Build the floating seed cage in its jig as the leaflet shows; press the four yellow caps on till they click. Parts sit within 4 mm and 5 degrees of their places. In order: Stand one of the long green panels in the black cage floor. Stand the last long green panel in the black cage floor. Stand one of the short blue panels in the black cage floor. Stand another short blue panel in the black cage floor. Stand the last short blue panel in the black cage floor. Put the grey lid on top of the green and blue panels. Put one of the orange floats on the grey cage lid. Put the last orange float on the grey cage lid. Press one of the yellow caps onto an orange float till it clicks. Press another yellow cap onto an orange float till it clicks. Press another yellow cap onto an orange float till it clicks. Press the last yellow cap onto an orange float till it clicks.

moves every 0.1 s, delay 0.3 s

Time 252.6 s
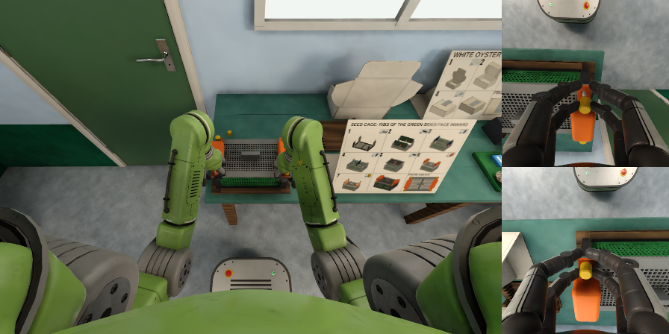C561 R530658326502600510400502506021t519480646i518517645m482519646r482481646e547622252 L467649332506599514400507496009t518512647i518487647m482486647r482514647e453625255 E500560

Rm500501500
hold
hold
L501502499m500535479
L501506499r500465479
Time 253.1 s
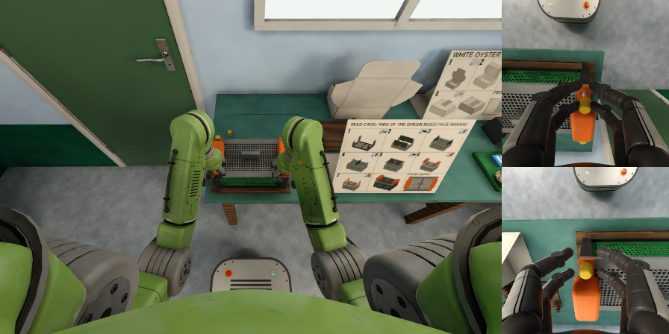C561 R530658326502599510400502505034t519475646i518525647m482526646r482474646e547622252 L467649333506599514400507496009t518512647i518487647m482486647r482514647e453625255 E500560

L501510499499500499500
L501513499e499504499
L501512500499500499500e499503498
L500511499e499503498
L500509500e500503497
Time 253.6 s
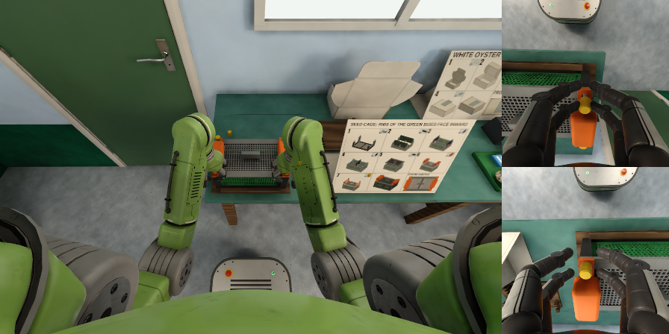C561 R530658326502599510400502505034t519475646i518525647m482526646r482474646e547622252 L467654333507599513400508496009t518512647i518487647m482486647r482514647e453628255 E500560

L500511500m500535480
L500510500
hold
L500505500m500534481r500464481e500497499
L499501500
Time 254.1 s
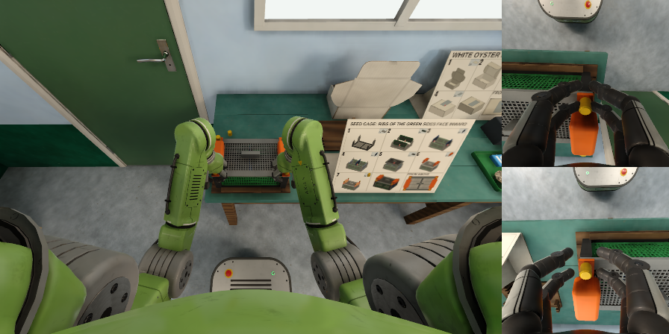C561 R530658327502599510400502505034t519475646i518525647m482526646r482474646e547622254 L467656334508599515400508496009t518512647i518487647m482487646r482515646e452629255 E500560

R500500501 L499498500m500534482
L500496500r500465482
L500496500
hold
hold
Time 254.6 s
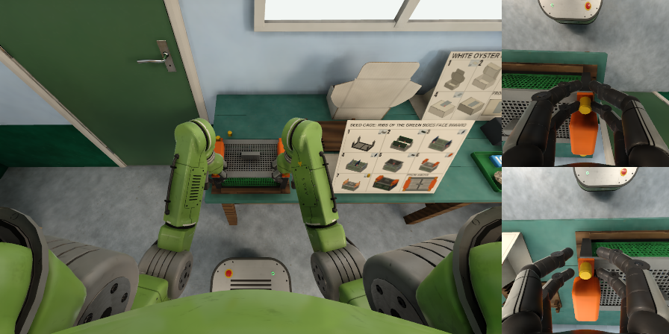C561 R530659326502599510400502505034t519475646i518525647m482526646r482474646e547623252 L467656333508599513400508496009t518512647i518487647m482486647r482514647e452627254 E500560

L500499500t500503500i500497500m500532482r500468482
L500501501t500509500i500492500m500526484r500474484
Lt500513500i500487500m500520486r500479486
Lt500510500m500518487r500481487
Lm500516488r500483488
